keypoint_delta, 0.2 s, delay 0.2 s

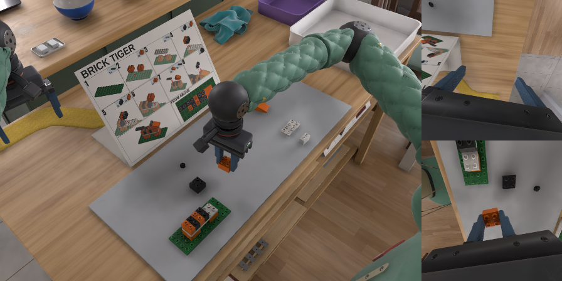R 29 732 590, 0 100 0, -84 0 55, 31. L -402 564 570, 0 100 0, -76 0 -64, 110. Camera 829, -1 74 67, 100 2 0

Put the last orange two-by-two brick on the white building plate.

R465501421486500501512500495 L500500500500500499500500499
